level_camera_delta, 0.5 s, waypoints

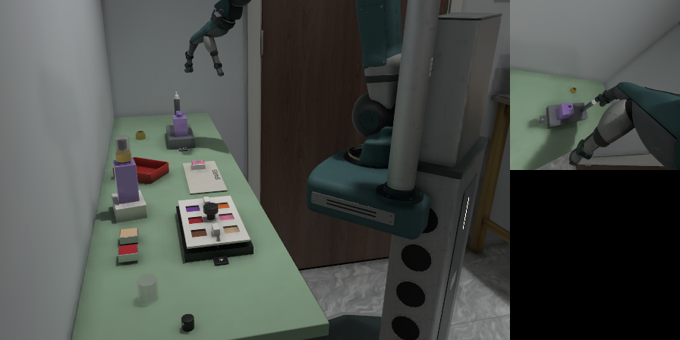R -143 196 1281, 0 100 -1, -82 0 57, 96, tips 15 -12 123, 21 106 124, 4 106 125. Camera 1218, 0 36 93, 100 0 0

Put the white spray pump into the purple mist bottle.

R500500500500500500479i495500500m501439462
